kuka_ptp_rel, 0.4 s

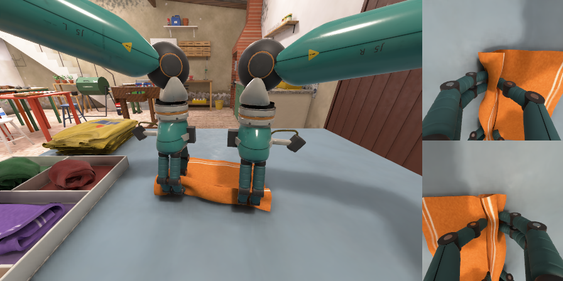R joints 82 40 -79 93 -97 80 80, 445 -75 24, -4 1 -100, -99 16 4, 18, tips 0 -17 144, 12 18 145, -12 18 145. L joints 93 38 -94 86 -85 69 57, 471 72 25, -4 0 -100, 99 -16 -4, 11, tips 0 13 144, 12 -15 145, -12 -15 145. Torso joints 481. Base. Head 0 24. Camera 200 0 250, 91 0 -41, 0 -100 0

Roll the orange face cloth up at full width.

R: GRIP(7.3)
R: SET_thumb({thumb_x 0.0, thumb_y 5.1, thumb_z -0.8})
R: SET_index({index_x 0.0, index_y -3.9, index_z -0.7})
R: SET_middle({middle_x 0.0, middle_y -3.7, middle_z -0.7})
L: GRIP(4.6)
L: SET_thumb({thumb_x 0.0, thumb_y -2.3, thumb_z 0.9})
L: SET_index({index_x 0.0, index_y 1.4, index_z 0.3})
L: SET_middle({middle_x 0.0, middle_y 2.6, middle_z 0.3})
